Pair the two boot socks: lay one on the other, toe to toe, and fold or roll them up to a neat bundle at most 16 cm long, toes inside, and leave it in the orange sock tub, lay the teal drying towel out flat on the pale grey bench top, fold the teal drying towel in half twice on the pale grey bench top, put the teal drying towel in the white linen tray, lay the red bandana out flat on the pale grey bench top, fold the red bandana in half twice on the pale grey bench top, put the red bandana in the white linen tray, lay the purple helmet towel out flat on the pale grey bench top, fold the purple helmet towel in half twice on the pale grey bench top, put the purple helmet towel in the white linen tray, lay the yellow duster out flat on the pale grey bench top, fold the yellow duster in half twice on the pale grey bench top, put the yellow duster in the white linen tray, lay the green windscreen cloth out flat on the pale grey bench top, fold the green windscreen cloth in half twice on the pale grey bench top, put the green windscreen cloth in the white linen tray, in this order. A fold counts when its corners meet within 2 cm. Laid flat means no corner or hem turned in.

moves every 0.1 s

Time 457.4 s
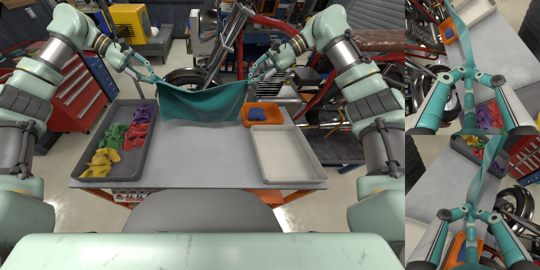C552 R545572372429571501501500600000t500490648i495505644m493501647e604557309 L447573374570571499499500400004t500506647i511499647m496488645e390554308 E500552

hold
hold
R500499499
hold
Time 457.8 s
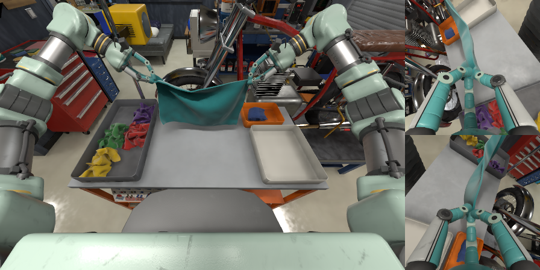C552 R545572373429571501501500600000t500490648i495505644m493501647e604557309 L447572374570571500499500400004t500506647i511499647m496488645e390554309 E500552

hold
hold
hold
hold
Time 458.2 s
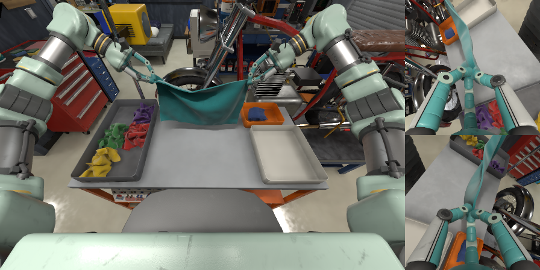C552 R545572373429571501501500600000t500490648i495505644m493501647e604557309 L447572374570571500499500400004t500506647i511499647m496488645e390554309 E500552

hold
hold
hold
R500498498500499500500
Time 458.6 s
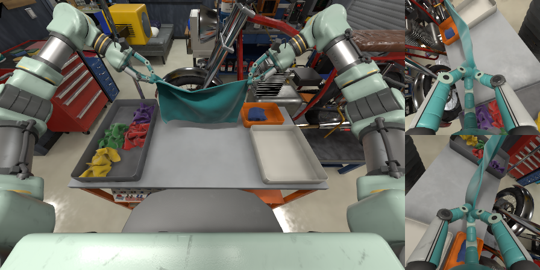C552 R545572373429571501501500600000t500490648i495505644m493501647e604557309 L447572374570571500499500400004t500506647i511499647m496488645e390554309 E500552

hold
hold
hold
hold
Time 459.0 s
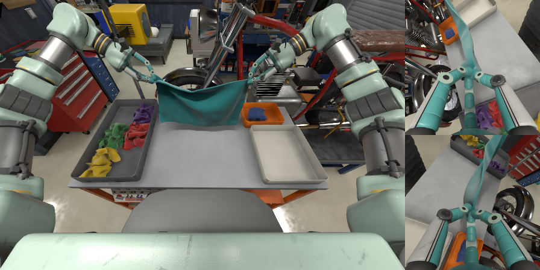C552 R545572373429571500500500600000t500490648i495505644m493501647e603557309 L447572374570571500499500400004t500506647i511499647m496488645e390554309 E500552

hold
hold
hold
hold
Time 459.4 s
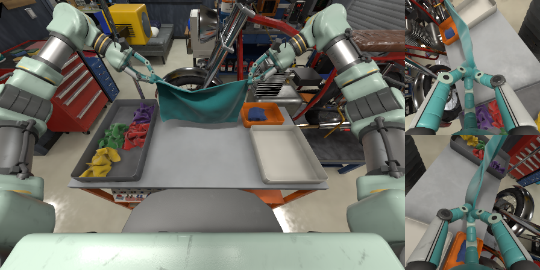C552 R545572373429571500500500600000t500490648i495505644m493501647e603557309 L447572374570571500499500400004t500506647i511499647m496488645e390554309 E500552

hold
hold
hold
hold
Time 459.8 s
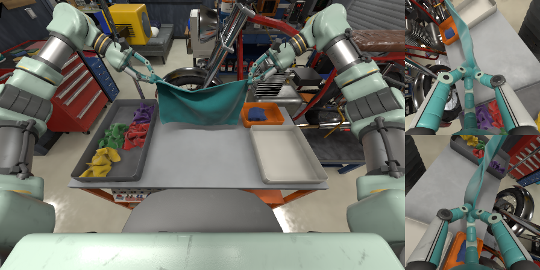C552 R545572373429571500500500600000t500490648i495505644m493501647e603557309 L447572374570571500499500400004t500506647i511499647m496488645e390554309 E500552

hold
hold
hold
hold
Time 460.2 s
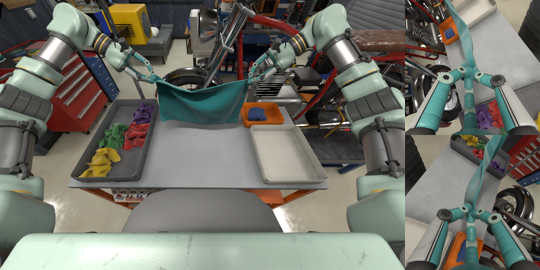C552 R545572373429571500500500600000t500490648i495505644m493501647e603557309 L447572374570571500499500400004t500506647i511499647m496488645e390554309 E500552

hold
hold
hold
R502501501 L498501500
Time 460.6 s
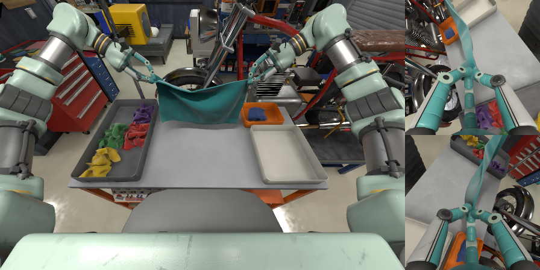C552 R545572373429571500500500600000t500490648i495505644m493501647e603557309 L447572374570571500499500400004t500506647i511499647m496488645e390554309 E500552

R504504503 L496503503
R506506505 L495506505
R505506505 L495506506
R504504503
